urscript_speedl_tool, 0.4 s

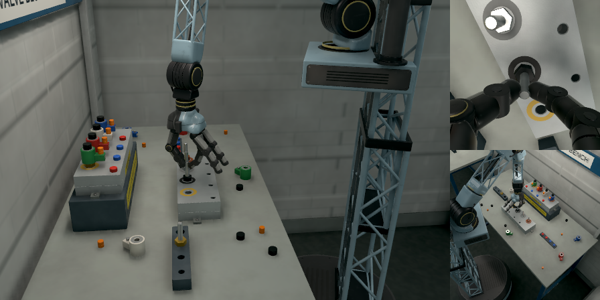R -114 559 1214, 0 100 0, 95 0 -31, 6, tips 0 -16 175, 30 114 166, 0 13 177, -30 114 165. Base. Camera 684, 0 39 92, 100 -1 0

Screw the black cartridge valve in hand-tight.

speedl(in_tool([-0.003, -0.002, 0.001, 0.00, 0.00, 1.94]), a=5)
rq_move(255)
set_thumb([0.000, 0.000, 0.000])
set_index([0.000, -0.010, 0.009])
set_middle([0.000, 0.000, 0.000])
set_ring([0.000, -0.025, 0.014])
set_base([0.000, 0.000, 0.000])
